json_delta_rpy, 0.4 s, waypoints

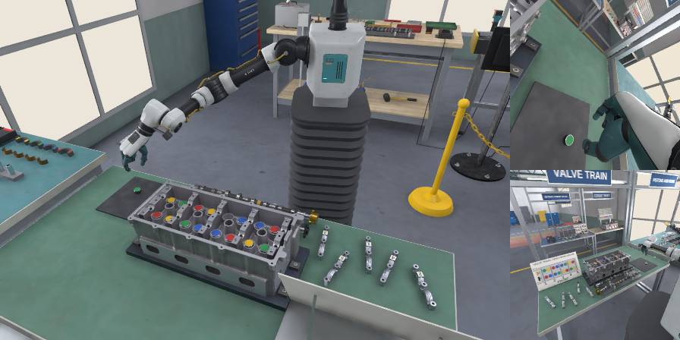R 413 -702 151, -16 -21 -97, 80 -59 0, 24, tips 15 20 124, 15 74 125, 6 44 74, -10 40 66, -22 39 59. Base. Camera 1386 -73 853, -81 -15 -57, -17 99 -3

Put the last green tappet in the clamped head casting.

{"arm": {"position": {"x": -25.3, "y": -36.7, "z": -84.5}, "rotation": {"roll": -1.5, "pitch": 0.8, "yaw": -3.3}, "thumb": {"thumb_x": 0.6, "thumb_y": -0.5, "thumb_z": 0.0}, "index": {"index_x": 0.4, "index_y": 0.2, "index_z": 0.0}, "middle": {"middle_x": 0.0, "middle_y": 0.1, "middle_z": 0.2}, "ring": {"ring_x": -0.1, "ring_y": 0.1, "ring_z": -0.5}, "little": {"little_x": 0.4, "little_y": -0.2, "little_z": -0.5}}, "base": {"forward": 0.0, "left": 0.2, "turn_left": 0.0}}
